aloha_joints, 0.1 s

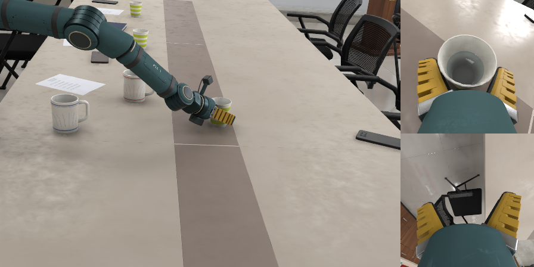R joints -41 47 -10 74 -10 71 37, 551 112 353, 0 0 -100, 0 100 0, 87. L joints 72 69 -36 53 -86 21 -40, -6 941 38, -51 73 -46, 82 57 0, 81. Torso joints 105. Camera 1628 706 689, -91 10 -40, 8 99 7
[1.260, 1.199, -0.636, 0.932, -1.505, 0.368, -0.700, 0.92, -0.709, 0.816, -0.174, 1.294, -0.175, 1.239, 0.650, 1.00, 0.105]

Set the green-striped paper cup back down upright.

[1.260, 1.199, -0.636, 0.932, -1.505, 0.368, -0.701, 0.59, -0.709, 0.816, -0.174, 1.294, -0.175, 1.239, 0.650, 1.00, 0.105]
